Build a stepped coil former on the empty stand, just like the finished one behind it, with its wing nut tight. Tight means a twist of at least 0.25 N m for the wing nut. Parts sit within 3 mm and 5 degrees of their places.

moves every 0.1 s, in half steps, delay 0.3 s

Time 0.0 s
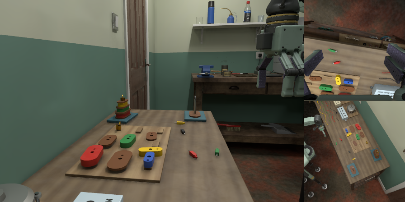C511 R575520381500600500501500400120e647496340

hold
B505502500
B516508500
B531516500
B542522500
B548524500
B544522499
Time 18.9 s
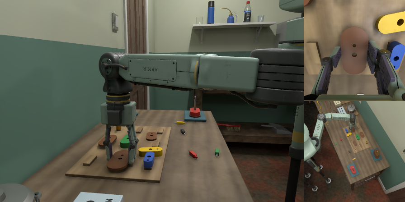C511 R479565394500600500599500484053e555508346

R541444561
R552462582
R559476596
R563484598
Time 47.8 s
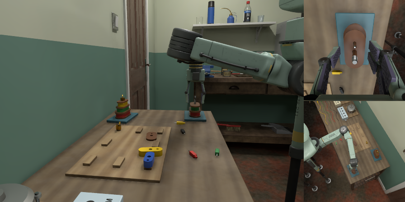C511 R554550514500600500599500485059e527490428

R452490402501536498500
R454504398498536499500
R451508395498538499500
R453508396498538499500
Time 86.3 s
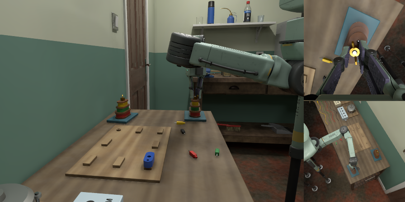C511 R554545513499600500599501512018e526494428

R500506500500616500500e499500497
R500506500498614499500e501496498
R499504502498604499500
R499504502500586500500
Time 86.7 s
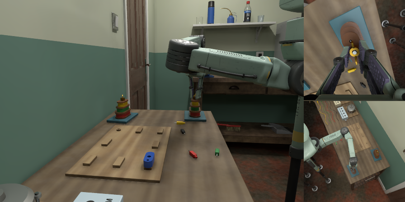C511 R554545513499600500584500446018e525499429

R499504502500558500500
R497504501500530500500
hold
hold
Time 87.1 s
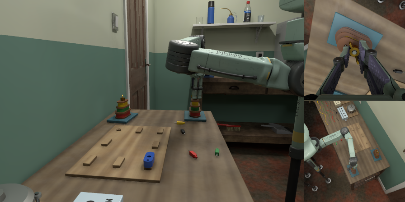C511 R554545513499600500520500402018e525499429

R499504502500506500519
hold
hold
hold
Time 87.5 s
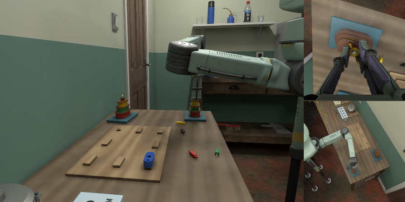C511 R554545513499600500509500400018e525500429

hold
hold
R498498499
R500490500e501486498
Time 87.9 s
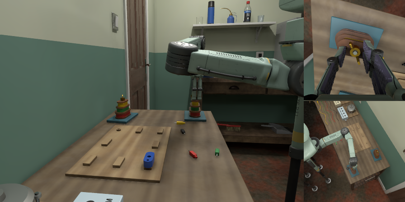C511 R554546513499600500507500400038e525500429

R500476500e505468498
R500456500e510448495
R502438494e512450492
R516430474
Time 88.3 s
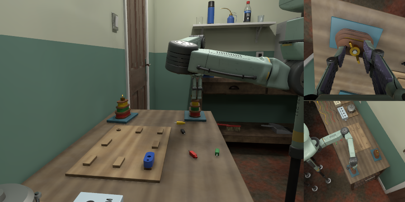C511 R554544513499600500507500400038e525499429

R530434451
R537446439
R535462438
R527478453
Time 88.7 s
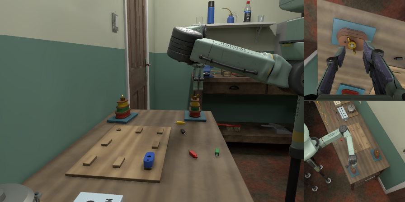C511 R556532510499600500507500400038e527490427

R518488471
R510494487
hold
hold
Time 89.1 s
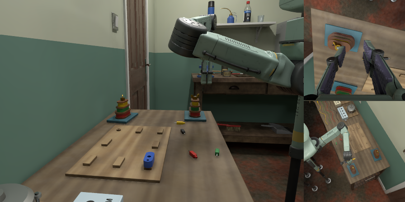C511 R562525499499600501507501400038e528485419

hold
hold
hold
hold
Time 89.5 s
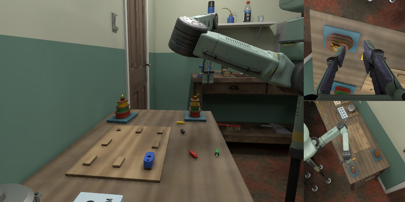C511 R563524498499600500507500400038e528485418

hold
hold
hold
hold
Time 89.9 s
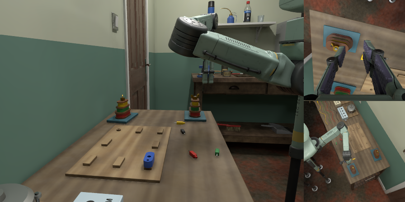C511 R563524498499600500507500400038e528485418

hold
hold
hold
hold
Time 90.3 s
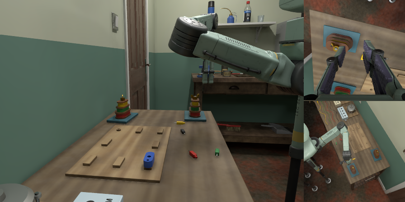C511 R563524498499600500507500400038e528485418

done
